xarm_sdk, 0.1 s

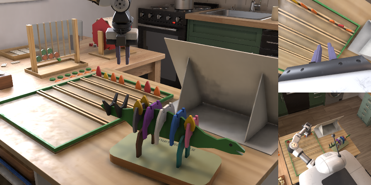R 817 -103 161, 14 9 -99, 55 -84 0, 21. Base. Camera -56 -838 487, 74 56 -37, 60 -80 0
arm.set_servo_cartesian([817.3, -103.1, 161.0, -179.7, -9.5, 33.2])
arm.set_gripper_position(160)
base.move(0.0, 0.0, 0.0)

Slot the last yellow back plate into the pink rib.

arm.set_servo_cartesian([848.4, -55.8, 148.5, -179.8, -10.9, 46.3])
base.move(-0.1, -0.1, 0.0)
